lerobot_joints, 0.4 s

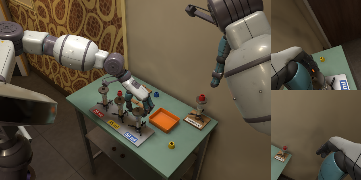R joints 114 36 -46 107 66 -116 54, 678 -142 545, 0 0 -100, 100 0 0, 119, tips 21 -13 152, 30 130 154, 6 130 155. L joints 131 63 -119 114 105 -40 -21, 640 216 155, -1 1 -100, -46 89 1, 48, tips 21 -23 153, 34 -91 155, 9 -91 155. Torso joints 479. Base. Camera 120 -386 934, 50 59 -63, 75 -66 -2
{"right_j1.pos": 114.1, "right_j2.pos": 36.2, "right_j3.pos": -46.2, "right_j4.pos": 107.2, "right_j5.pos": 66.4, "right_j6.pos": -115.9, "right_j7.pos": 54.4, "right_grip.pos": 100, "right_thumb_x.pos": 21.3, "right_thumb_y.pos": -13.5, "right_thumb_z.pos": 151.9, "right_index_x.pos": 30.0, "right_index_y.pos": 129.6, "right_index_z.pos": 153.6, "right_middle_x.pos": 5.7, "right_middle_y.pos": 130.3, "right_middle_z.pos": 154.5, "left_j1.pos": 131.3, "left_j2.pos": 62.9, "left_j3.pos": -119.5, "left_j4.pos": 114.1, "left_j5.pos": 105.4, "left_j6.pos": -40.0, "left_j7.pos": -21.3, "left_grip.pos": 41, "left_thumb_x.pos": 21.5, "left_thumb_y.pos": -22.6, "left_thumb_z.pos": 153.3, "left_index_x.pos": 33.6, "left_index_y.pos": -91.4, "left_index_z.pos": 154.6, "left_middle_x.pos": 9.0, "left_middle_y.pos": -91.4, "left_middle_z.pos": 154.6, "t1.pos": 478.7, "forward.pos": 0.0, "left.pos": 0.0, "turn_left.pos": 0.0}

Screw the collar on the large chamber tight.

{"right_j1.pos": 113.5, "right_j2.pos": 36.2, "right_j3.pos": -46.3, "right_j4.pos": 107.3, "right_j5.pos": 66.2, "right_j6.pos": -115.7, "right_j7.pos": 54.4, "right_grip.pos": 100, "right_thumb_x.pos": 21.3, "right_thumb_y.pos": -13.4, "right_thumb_z.pos": 152.0, "right_index_x.pos": 30.0, "right_index_y.pos": 129.5, "right_index_z.pos": 153.6, "right_middle_x.pos": 5.7, "right_middle_y.pos": 130.2, "right_middle_z.pos": 154.5, "left_j1.pos": 120.4, "left_j2.pos": 58.2, "left_j3.pos": -107.3, "left_j4.pos": 102.6, "left_j5.pos": 125.8, "left_j6.pos": -60.1, "left_j7.pos": -65.7, "left_grip.pos": 28, "left_thumb_x.pos": 21.5, "left_thumb_y.pos": -34.5, "left_thumb_z.pos": 151.4, "left_index_x.pos": 32.6, "left_index_y.pos": -84.7, "left_index_z.pos": 153.3, "left_middle_x.pos": 9.0, "left_middle_y.pos": -85.5, "left_middle_z.pos": 153.5, "t1.pos": 481.4, "forward.pos": 0.0, "left.pos": -0.1, "turn_left.pos": 0.0}
